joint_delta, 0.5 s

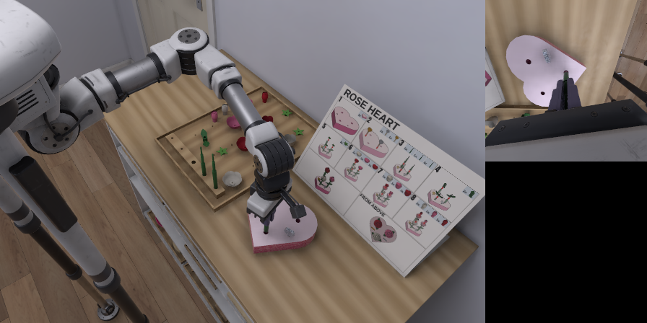R joints 14 95 96 109 87 83 -27, 419 -442 110, 0 0 -100, -100 10 0, 7. Torso joints 689. Base. Camera 3 -637 858, 55 35 -76, 54 -84 0

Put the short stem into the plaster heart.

R502491513499512490498493 B500500500
